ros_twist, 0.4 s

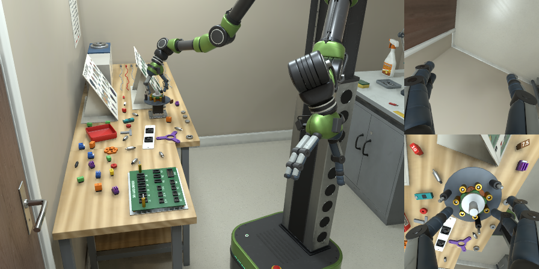R 440 -662 946, -1 0 -100, -99 -14 1, 83, tips 0 -43 146, 12 71 147, -12 43 147. L 532 685 1185, 33 34 -88, -94 6 -33, 126, tips 0 75 145, 12 -74 147, -12 -74 147. Base. Camera 1101 1258 1654, -40 -81 -43, -90 44 1

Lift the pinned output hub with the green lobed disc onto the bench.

right_twist: {linear: {x: -0.003, y: -0.005, z: 0.002}, angular: {x: 0.01, y: 0.00, z: -0.66}}
right_gripper: {position: 0.083}
right_thumb: {thumb_x: 0.000, thumb_y: 0.000, thumb_z: 0.000}
right_index: {index_x: 0.000, index_y: 0.000, index_z: 0.000}
right_middle: {middle_x: 0.000, middle_y: 0.000, middle_z: 0.000}
left_twist: {linear: {x: 0.000, y: 0.000, z: 0.000}, angular: {x: 0.00, y: 0.00, z: 0.00}}
left_gripper: {position: 0.126}
left_thumb: {thumb_x: 0.000, thumb_y: 0.000, thumb_z: 0.000}
left_index: {index_x: 0.000, index_y: 0.000, index_z: 0.000}
left_middle: {middle_x: 0.000, middle_y: 0.000, middle_z: 0.000}
cmd_vel: {linear: {x: 0.000, y: 0.000}, angular: {z: 0.000}}
